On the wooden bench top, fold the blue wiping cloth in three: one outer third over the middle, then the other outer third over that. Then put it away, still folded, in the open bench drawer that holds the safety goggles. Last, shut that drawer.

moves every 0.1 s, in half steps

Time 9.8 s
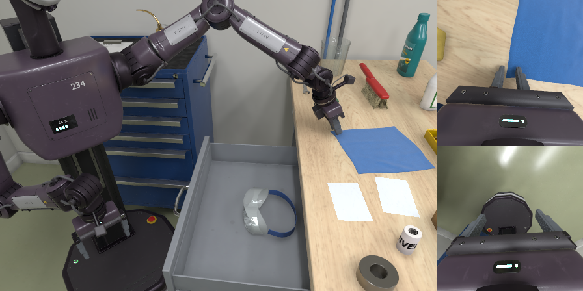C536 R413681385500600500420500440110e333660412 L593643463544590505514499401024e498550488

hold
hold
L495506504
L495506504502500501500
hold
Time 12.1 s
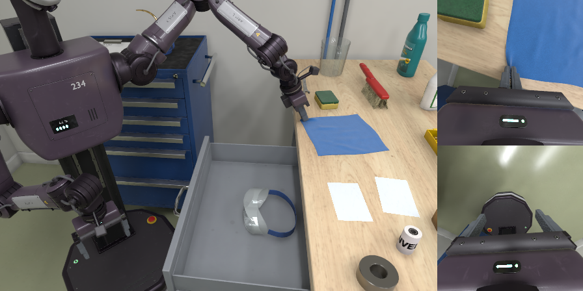C536 R413681385500600500420500440110e333660413 L571642482543590506513500401002e484541510

hold
hold
L500498500
hold
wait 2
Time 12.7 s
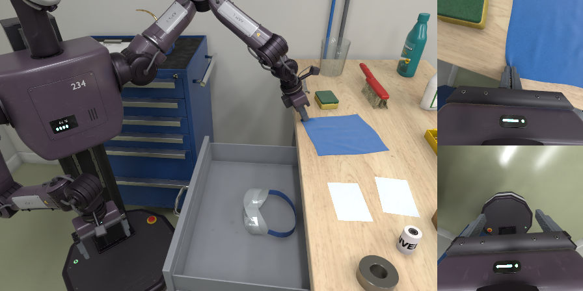C536 R413681385500600500420500440110e333660413 L571642482543590506513500401002e484541510

L499482493506502497500
L501466485514504494500e503480465
L503458472522504493500e506476446
L507458458525506491500e514486444
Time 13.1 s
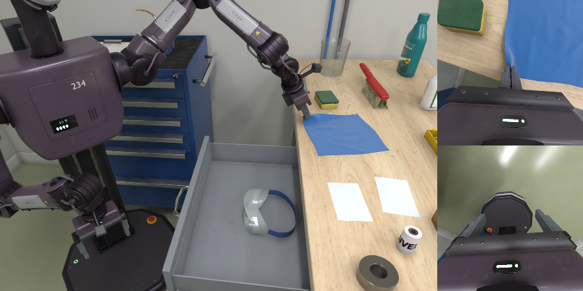C536 R413681385500600500420500440110e333660413 L572637479546588513511509401002e485537503

L508464447528508490500e523502449
L505474444528510490500e530514448
L501494444526510489500e534522445
L496510444524508490500e535528444
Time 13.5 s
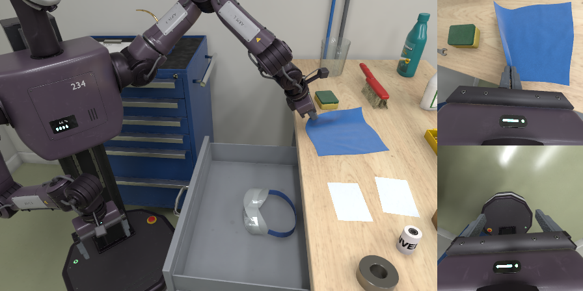C536 R413681385500600500420500440110e333659412 L574632466554579528506529405002e490539492

L492520451520506493500e532532449
L491526461514506496500e528532461
L490524472506504497500e520526475
L492518482504502497500e514518478
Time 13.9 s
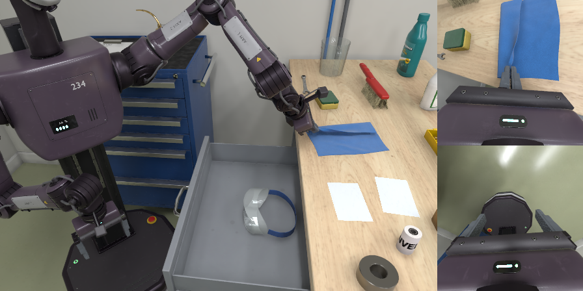C536 R413681385500600500420500440110e333659412 L573637457559574534503539408002e496545484

L496510491e509512484
hold
hold
hold
L497498501500500500522
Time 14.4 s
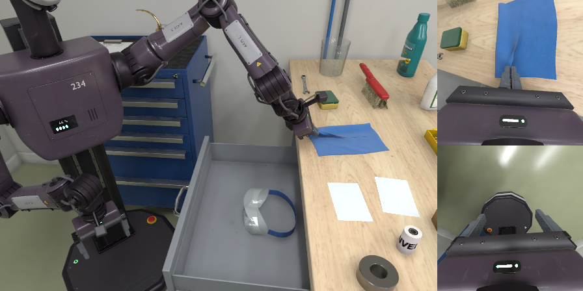C536 R413681385500600500420500440110e333659413 L573639455559573534503540409002e497546482

hold
hold
L496496500
hold
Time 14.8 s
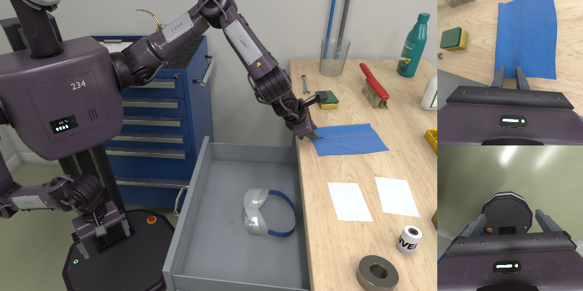C536 R413681385500600500420500440110e333659413 L572639455559573534503540409024e497546482

hold
L498488499
L498472495497502501500
L496458482490502506500
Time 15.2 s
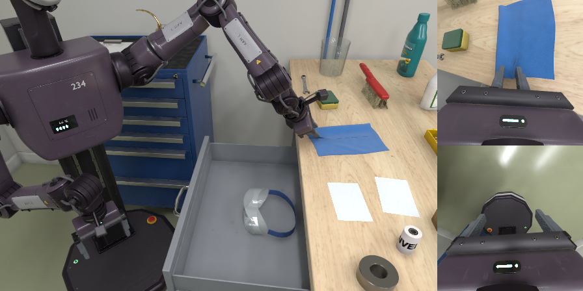C536 R413682385500600500420500440110e333659413 L573636455559574533502539408024e496545483

L493450467483502511500
L492458452475504516500
L487478443471504521500
L488496442470506522500
